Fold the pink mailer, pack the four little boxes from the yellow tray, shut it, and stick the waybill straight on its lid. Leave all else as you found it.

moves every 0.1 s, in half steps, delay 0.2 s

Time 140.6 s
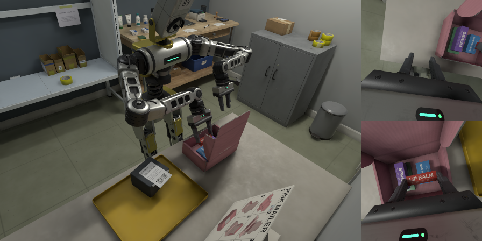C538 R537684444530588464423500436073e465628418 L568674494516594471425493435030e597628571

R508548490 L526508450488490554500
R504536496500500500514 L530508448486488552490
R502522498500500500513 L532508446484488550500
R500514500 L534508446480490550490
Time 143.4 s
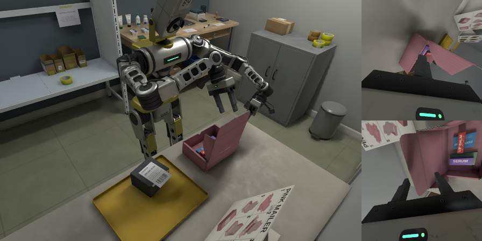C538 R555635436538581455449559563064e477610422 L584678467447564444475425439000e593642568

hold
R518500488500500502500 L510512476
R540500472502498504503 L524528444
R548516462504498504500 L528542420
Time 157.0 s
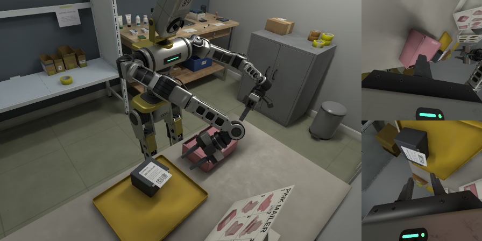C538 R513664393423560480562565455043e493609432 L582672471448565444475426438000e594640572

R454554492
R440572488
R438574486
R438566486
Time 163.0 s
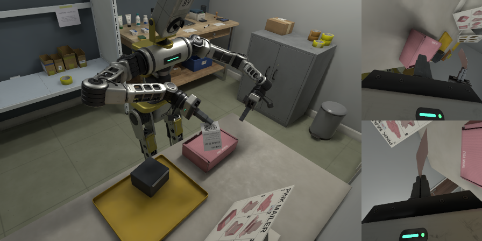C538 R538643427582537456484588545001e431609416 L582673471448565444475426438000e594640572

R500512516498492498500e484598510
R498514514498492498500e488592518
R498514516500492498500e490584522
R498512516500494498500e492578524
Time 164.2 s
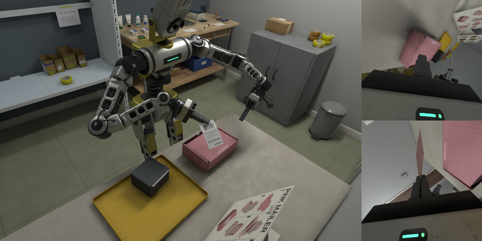C538 R537655443591534477475590537001e422660434 L582673471448565444475426438000e594640572

R498544558498474498500e476518528
R498524530
R500506508
hold
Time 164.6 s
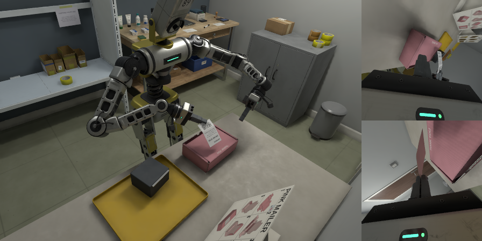C538 R536663453594533491471591531001e418665440 L582673471448565444475426438000e594640572

hold
R504522496500500502500
R508546492502498506500e500516516
R508558494504498506500e498524528
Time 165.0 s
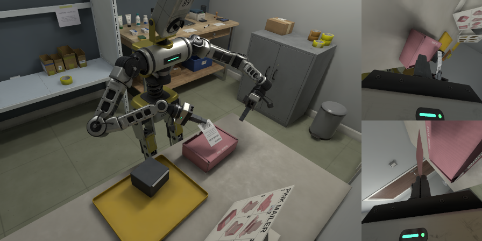C538 R537665453594533491471591531001e418665440 L582673471448565444475426438000e594640572

R502556498506500506500e494526534
R494556506506502506500e490526540
R490554512506500504500e484524542
R488546510504500504500e486520542
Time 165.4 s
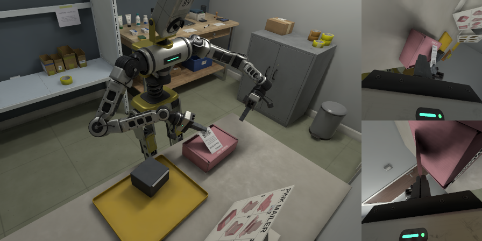C538 R537679453592538493466588534001e416670447 L582673471448565444475426438000e594640572

R490536508502500504508e488518536
R496520506
hold
hold
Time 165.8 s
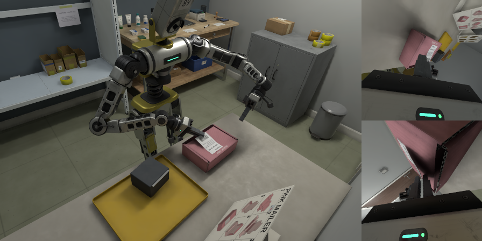C538 R536685454591540494464587535008e414674454 L582673471448565444475426438000e594640572

R494496502e494504512
R472486504e474498526
R452478504e454488530
R464484502
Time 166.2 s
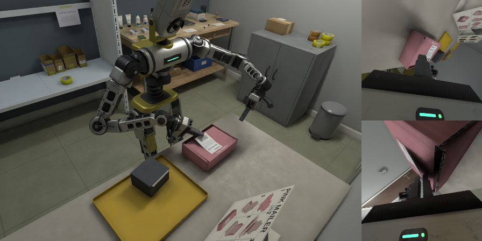C538 R533684455591540494464586535008e412674457 L582673471448565444475426438000e594640572

R488494502
hold
hold
R514500490506510516503 L500500500500500500540
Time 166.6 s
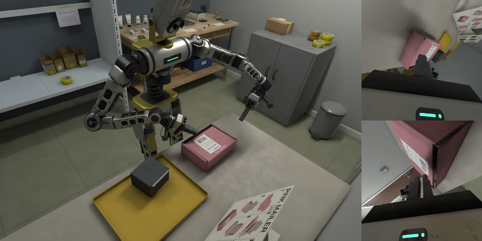C538 R528682455591540494464586535008e407673459 L582673471448565444475426438000e594640572

R528498480510522532492 L500500500500500500540
R536494478512526538500 L500500500500500500540
R534496476512524536500 L500500500500500500519
R538502468510516528500
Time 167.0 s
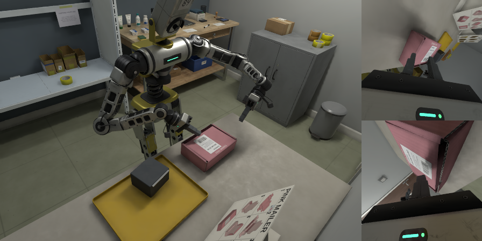C538 R533681452581557486454576545000e423680459 L582673471448565444475426438040e594640572

R540512464506510518500
R530524470
R516534482500502502500
R506528492
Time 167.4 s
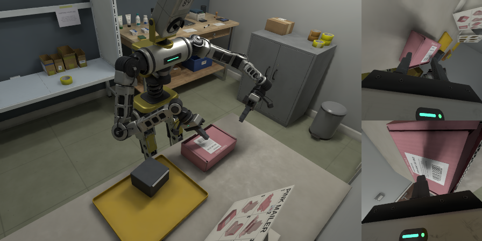C538 R542685445570569482448567553000e440682455 L582673471448565444475426438050e594640572

R502516498
R500512498
R500510498
R498500498
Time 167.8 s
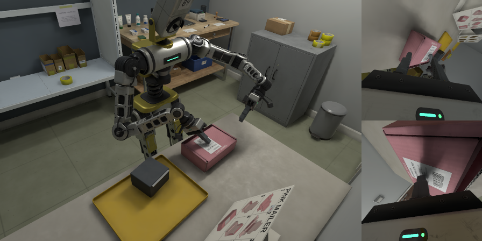C538 R542687445571568482449568553000e439682455 L582672471449565444475426438050e594640572

R502490494
R524488472
R544492454e546492480
R534506464e530496490
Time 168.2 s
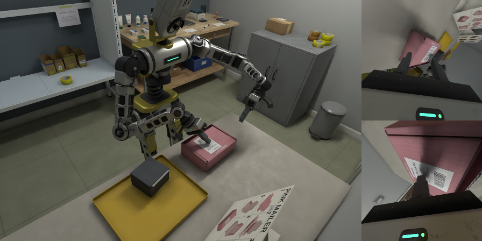C538 R544685442570569482448567553000e442681453 L582673471448565444475426438050e594640572

R512518488e504500502
R500514500e494502506
hold
R498500502
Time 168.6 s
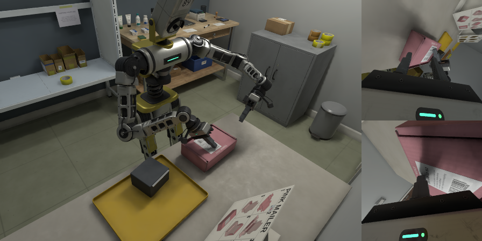C538 R549686437571568482449568553000e445681452 L582672471449565444475426438050e594640572

R494490506
R472486530
R450486554
R440498562
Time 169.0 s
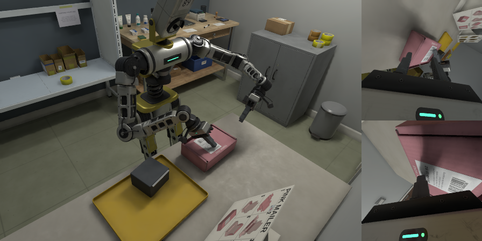C538 R546685440571569482448567553000e444681453 L582673471448565444475426438050e594640572

R446508556e450510532
R468518534e464508528
R490524512
hold
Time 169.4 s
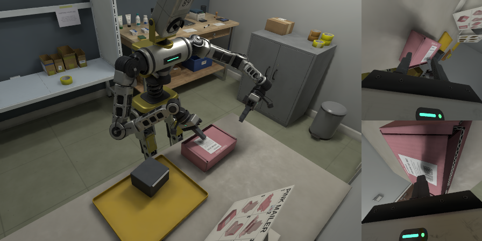C538 R536686451571569482448567553000e434683458 L582672471448565444475426438050e594640572

hold
R500498500
R498484500502500502514
R498454502500500502507
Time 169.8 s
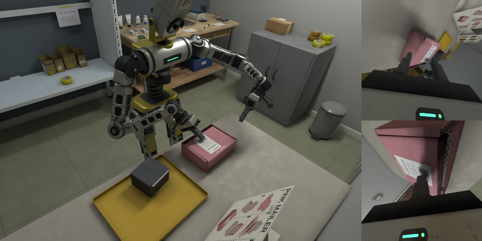C538 R536686451570569482448567553000e433683459 L582673471448565444475426438050e594640572

R496426506500500500529
R494418508
R492422510500500500534
R494434508e544474454
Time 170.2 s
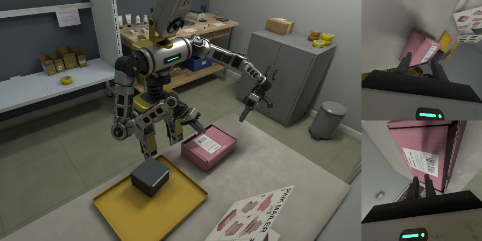C538 R534671452571569482448567553047e441681454 L582673471448565444475426438050e594640572

R496450506e532468450
R498472502e518478468
hold
hold
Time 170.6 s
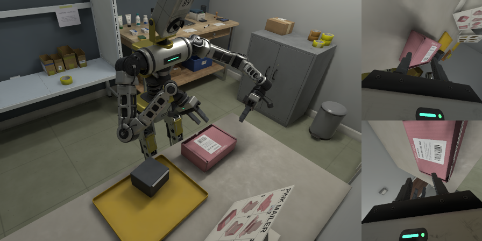C538 R534662454570569482448567553050e448676446 L582673471448565444475426438050e594640572

hold
hold
hold
hold
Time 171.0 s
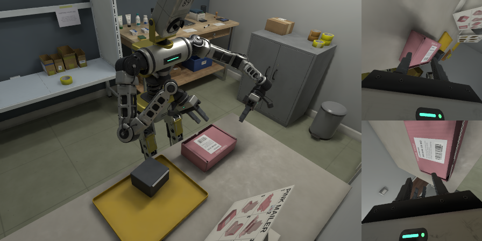C538 R534662454570569482448567553050e448676445 L582673471448565444475426438050e594640572

hold
hold
hold
hold
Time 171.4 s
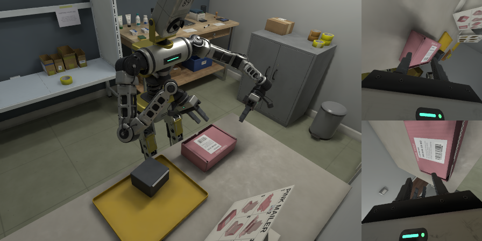C538 R534662454570569482448567553050e448676446 L582673471448565444475426438050e594640572

done
